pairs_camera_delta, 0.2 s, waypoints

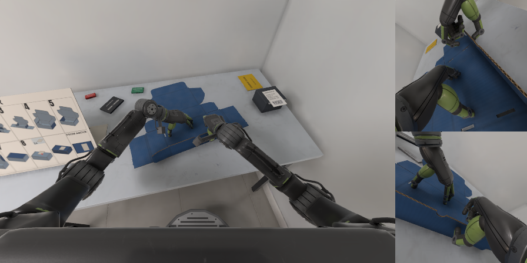R 46 -1 684, -7 38 92, -28 -90 35, 22, tips 18 21 109, 17 72 107, 6 44 75, -9 40 66, -21 39 59. L -83 -5 737, 2 56 83, -90 36 -22, 96, tips 16 8 123, 21 -106 124, 5 -103 126, -13 -107 122, -28 -105 102. Base. Head 0 55. Camera 1418, 0 -57 -82

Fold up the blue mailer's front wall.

R: position x=+7 y=+15 z=-11 rotation rx=+3.4 ry=-0.8 rz=+0.6 grip=-1 thumb thumb_x=+0 thumb_y=+1 thumb_z=-2 index index_x=+0 index_y=+0 index_z=+0 middle middle_x=+0 middle_y=+0 middle_z=+0 little little_x=+0 little_y=+0 little_z=+0 | L: position x=+0 y=+7 z=+5 rotation rx=-1.0 ry=-0.7 rz=+0.7 grip=-1 thumb thumb_x=+0 thumb_y=+0 thumb_z=+0 index index_x=+0 index_y=+0 index_z=+0 middle middle_x=-1 middle_y=-8 middle_z=-1 ring ring_x=+0 ring_y=+0 ring_z=+0 little little_x=+0 little_y=+0 little_z=+0 | base forward=+0 left=+0 turn_left=+0.0
